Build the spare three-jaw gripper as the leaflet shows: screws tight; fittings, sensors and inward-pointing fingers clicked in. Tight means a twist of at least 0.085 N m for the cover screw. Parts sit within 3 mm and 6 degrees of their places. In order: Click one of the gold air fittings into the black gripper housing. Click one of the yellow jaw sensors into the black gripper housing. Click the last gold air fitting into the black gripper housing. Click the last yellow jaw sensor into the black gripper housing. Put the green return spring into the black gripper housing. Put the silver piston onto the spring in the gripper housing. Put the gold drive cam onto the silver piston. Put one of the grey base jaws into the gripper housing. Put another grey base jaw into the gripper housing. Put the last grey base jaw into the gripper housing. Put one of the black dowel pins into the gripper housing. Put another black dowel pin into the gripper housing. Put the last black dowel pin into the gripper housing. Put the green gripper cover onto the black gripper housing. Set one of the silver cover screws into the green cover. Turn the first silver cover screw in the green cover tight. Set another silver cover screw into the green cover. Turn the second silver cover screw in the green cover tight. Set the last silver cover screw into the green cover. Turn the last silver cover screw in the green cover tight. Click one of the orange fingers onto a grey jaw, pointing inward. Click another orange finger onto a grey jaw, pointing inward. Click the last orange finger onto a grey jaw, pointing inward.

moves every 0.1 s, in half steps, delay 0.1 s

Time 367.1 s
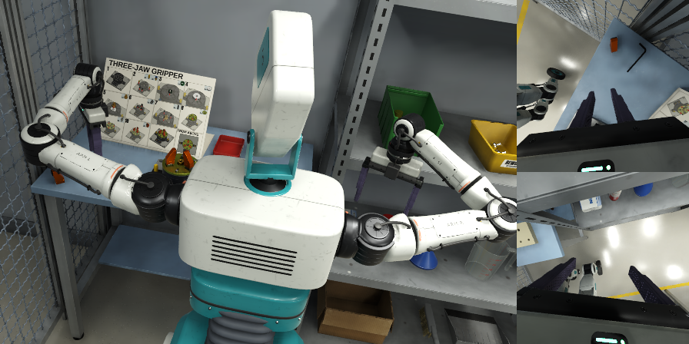C536 R612702498500600499588500453128e657659442 L391718548501600499447501584038e390662474

L402530486502492501500
L408536488499492502500
L428538492499492502500
L463538497
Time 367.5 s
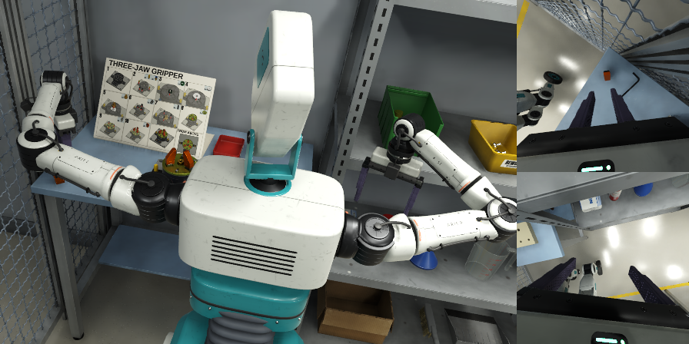C536 R612702498500600499588500453128e657659442 L370726545501600499441502581038e390664475

L489528501502498501500
L499512502
hold
hold
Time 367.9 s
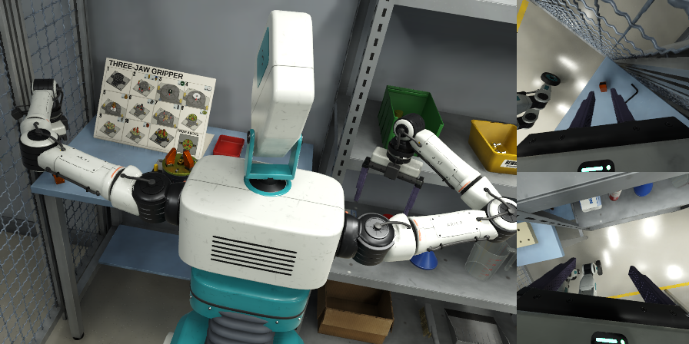C536 R612702498500600499588500453128e657659442 L367730545501600499440501580038e390664475

hold
hold
L497514500e503492500
L494530500e500498506
L495540503
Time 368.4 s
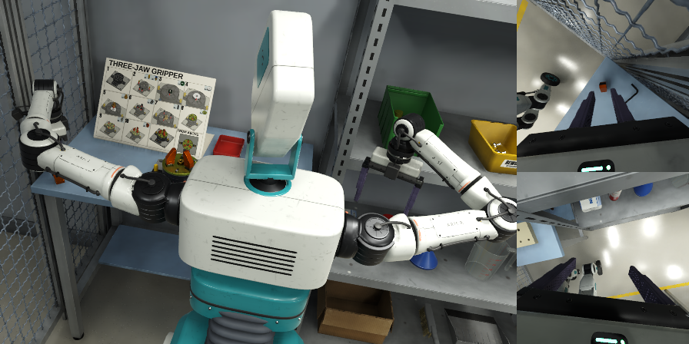C536 R612702498500600499588500453128e657659442 L367732545501600499440501580038e390664475

L499546502
L500540503
L500532500
L500520500
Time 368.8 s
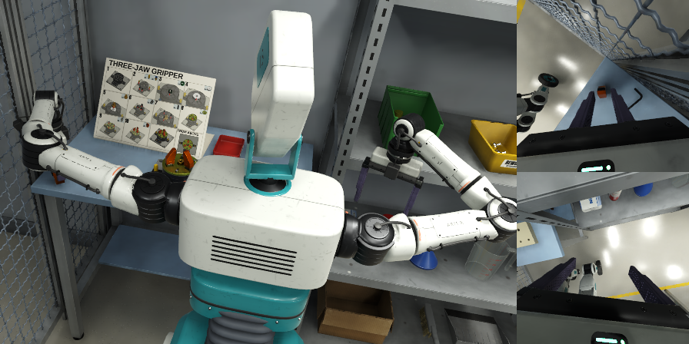C536 R612702498500600499588500453128e657659442 L367741546501600499440501580038e391666476

L498510499
hold
hold
L500498500500502500462
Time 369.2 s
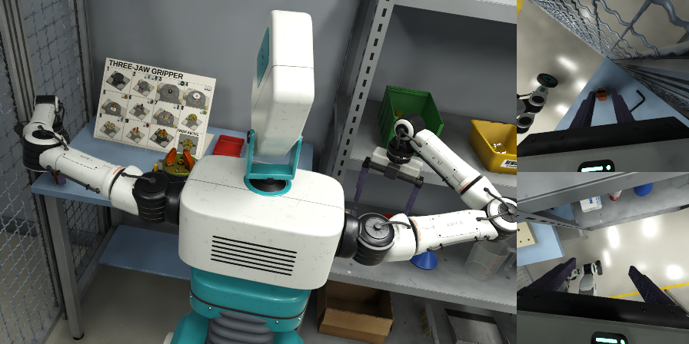C536 R612702498500600499588500453128e657659442 L366743546501600499440501580038e391666476

hold
hold
hold
hold
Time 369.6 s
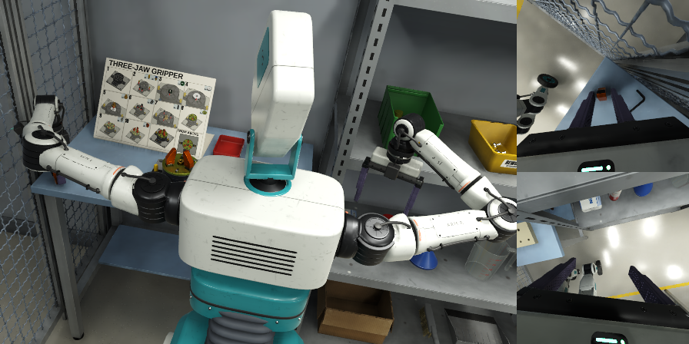C536 R612702498500600499588500453128e657659442 L366743546501600499441501581028e391666476

hold
hold
hold
L501482498500498500500
L506462500500494500500
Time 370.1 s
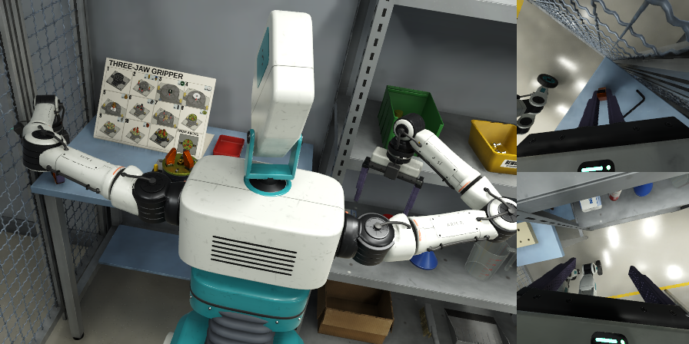C536 R612702498500600499588500453128e657659442 L366743545501600499441501581017e390666476

L532448506500488500500
L564446515499482502500
L584450518499480502500
L594456522500480500500
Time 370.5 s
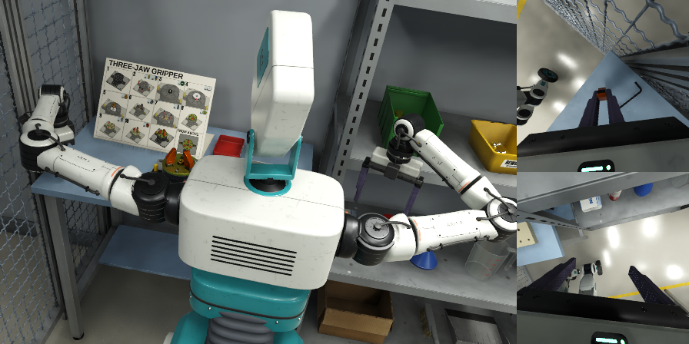C536 R612702498500600499588500453128e657659442 L376732548500600500433500574017e390664474

L595460520498480499500
L596462523500480497500e512482523
L594462525500480497500e515476526
L597462524498480499500
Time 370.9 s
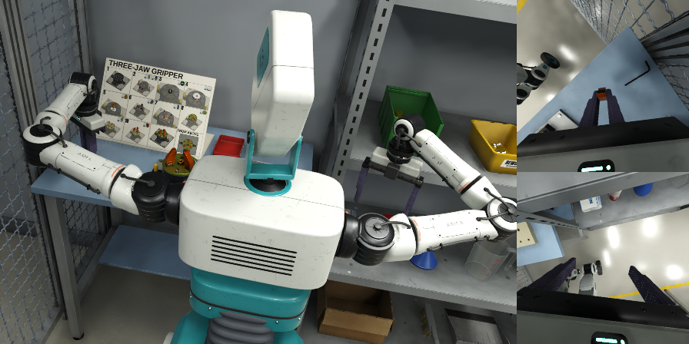C536 R612702498500600499588500453128e657659442 L396723553500600500422500563017e392660479

L597462524500480500500
L597462524500480500500
L597462522501480498500
L597462524501480498500
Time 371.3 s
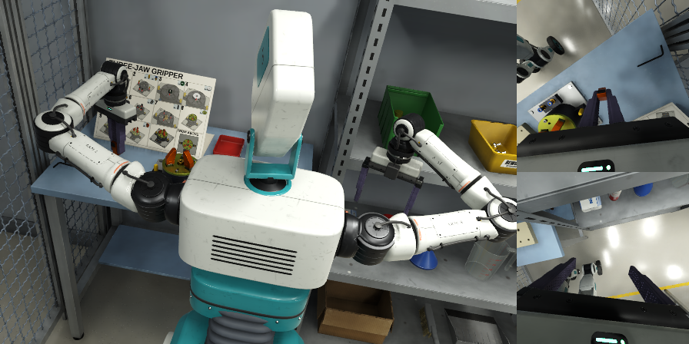C536 R612702498500600499588500453128e657659442 L418715558500600500413500550017e398655488

L596462523498480499500e540468542
L593462523498480499500
L594460522500480500500
L597464522501480498500
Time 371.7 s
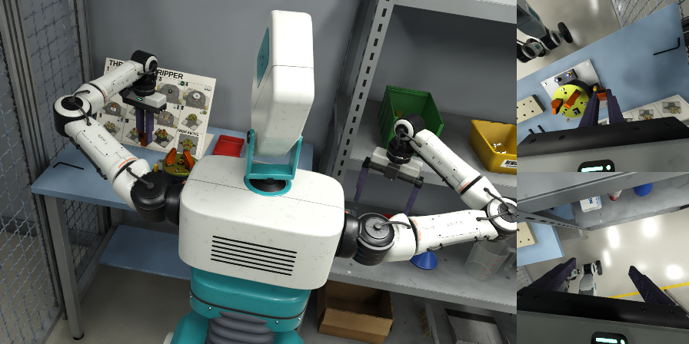C536 R612702498500600499588500453128e657659442 L439706563500600499407500536017e408649498

L596484523501480498500
L593508523500480500500
L577540518500480500500
L552564510501482498500e522514521
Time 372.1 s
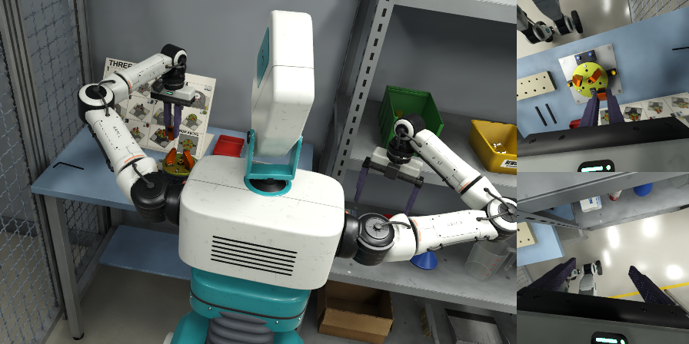C536 R612702498500600499588500453128e657659442 L459705568500600499402500522017e419647507

L524562502501488498500e505516510
L506544500501492498500e496514502
L500522500
L498508499
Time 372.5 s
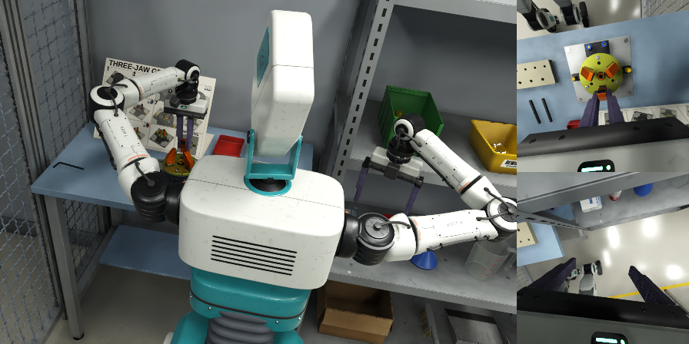C536 R612702498500600499588500453128e657659442 L464716569501600500401501513017e420650508

hold
hold
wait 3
L500502500
L501506498500504500500
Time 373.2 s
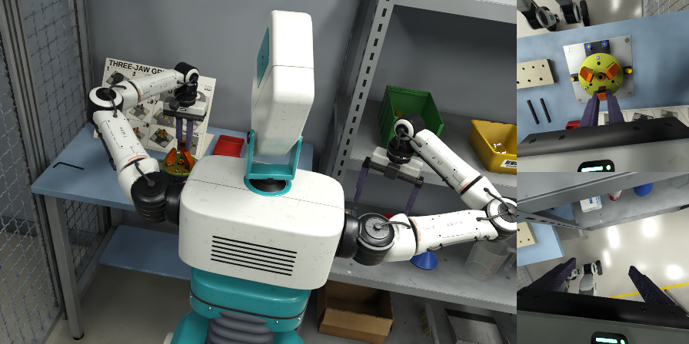C536 R612702498500600499588500453128e657659442 L464717568501600500401501513017e419650508

L500508497
L500506500
L500506500
L500508500
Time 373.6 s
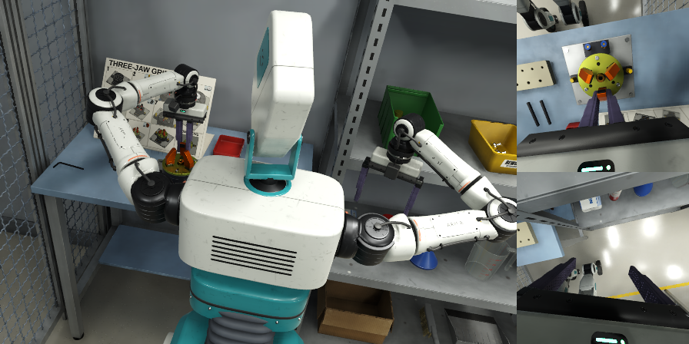C536 R612702498500600499588500453128e657659442 L464718568501600500401501515017e419651508

L500510500
L499510502
L499508502
L500508500
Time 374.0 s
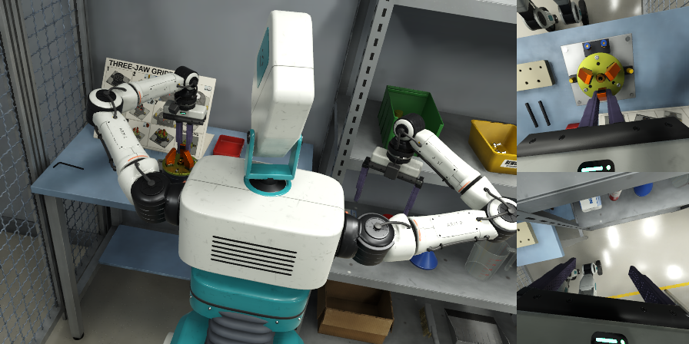C536 R612702498500600499588500453128e657659442 L464720568501600500401501515017e419651508

L500510500
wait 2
L500504500
L500500500
hold
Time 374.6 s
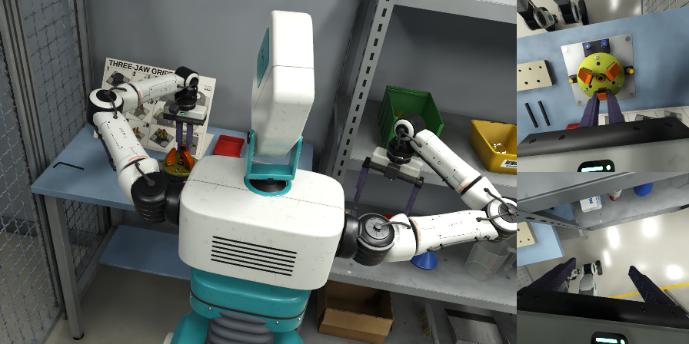C536 R612702498500600499588500453128e657659442 L464720568501600500401501515017e419651508

hold
hold
hold
hold
hold
L500498500
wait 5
L500500500500500500514
L500500500500500500510
hold
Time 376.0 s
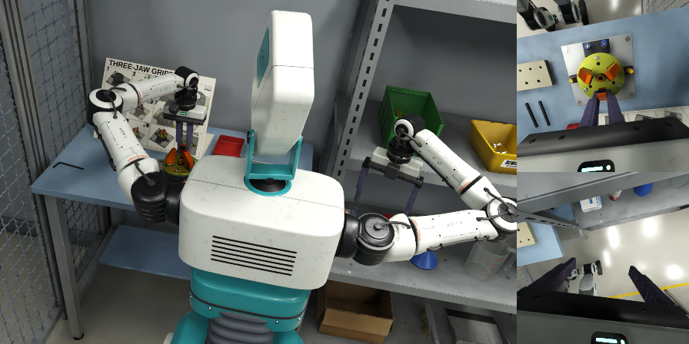C536 R612702498500600499588500453128e657659442 L464720568501600500401501515019e419651508

hold
L500490500
L500472500
L500454500
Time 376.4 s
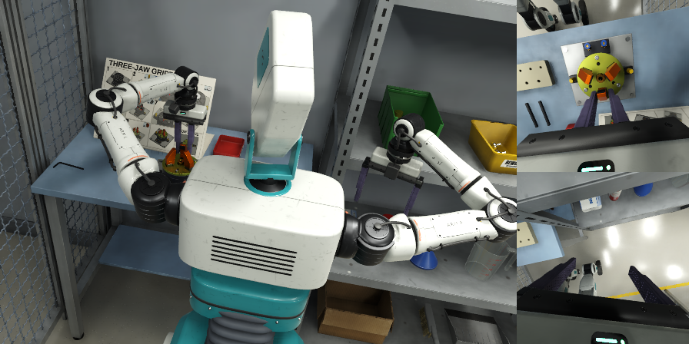C536 R612702498500600499588500453128e657659442 L464718568501600500401501515027e419650508

L500442500
L492436494500500500533
L480434480
L462442465
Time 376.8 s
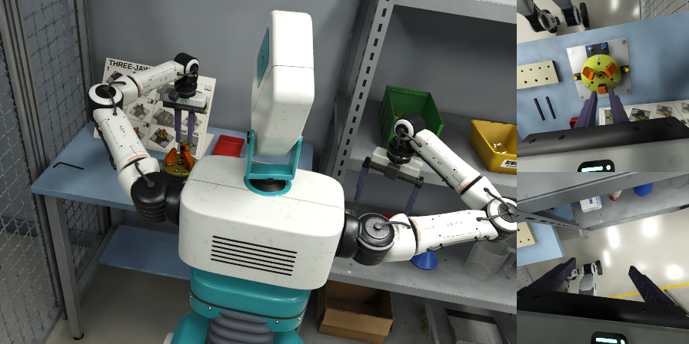C536 R612702498500600499588500453128e657659442 L463706567501600500401501515027e418646506

L443454449
L432464438
L429468435e441500440
L431468436
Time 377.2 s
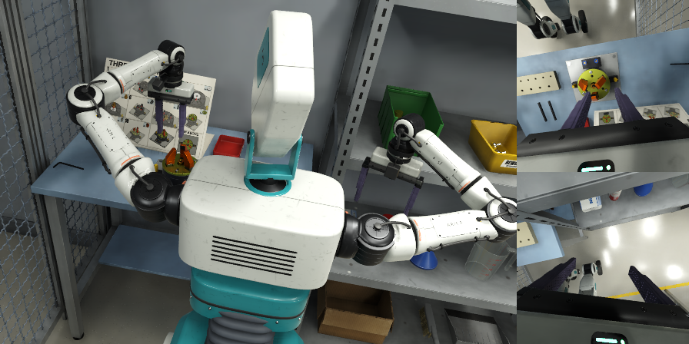C536 R612702498500600499588500453128e657659442 L450696556501600501401501515060e406645494

L437468439
L448474450
L460484466
L474492481
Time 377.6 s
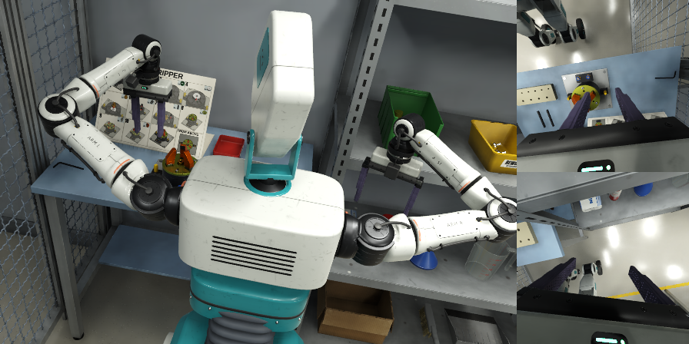C536 R612702498500600499588500453128e657659442 L438690544501600501401501515060e398648484

L488496492
L497498497
hold
hold
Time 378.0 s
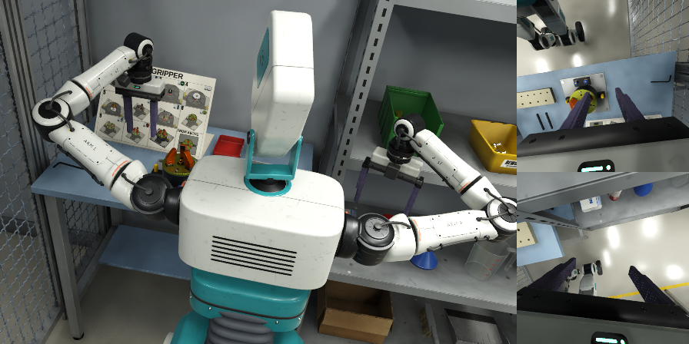C536 R612702498500600499588500453128e657659442 L435689542501600500401501515060e397648483

hold
hold
hold
hold
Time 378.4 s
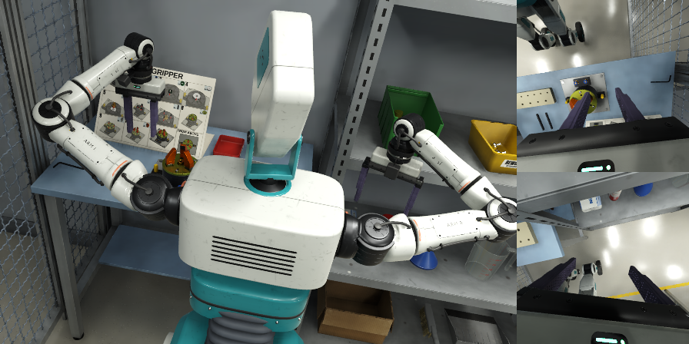C536 R612702498500600499588500453128e657659442 L435689542501600500401501515060e397648483

hold
hold
hold
hold
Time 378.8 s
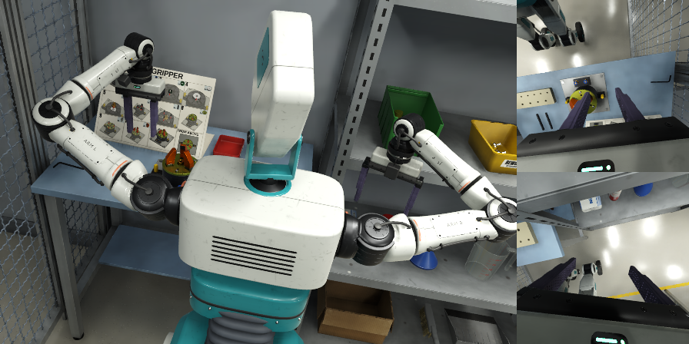C536 R612702498500600499588500453128e657659442 L435689542501600500401501515060e397648483

done
